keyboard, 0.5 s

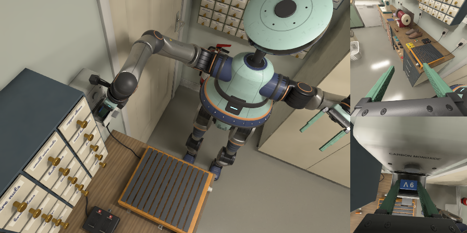R -195 755 481, -43 89 17, 38 0 92, 45. L 556 736 380, -65 58 -49, -68 -16 72, 80. Camera 2079, 7 85 52, 100 -8 0

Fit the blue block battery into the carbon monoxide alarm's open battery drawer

R> f4 z16
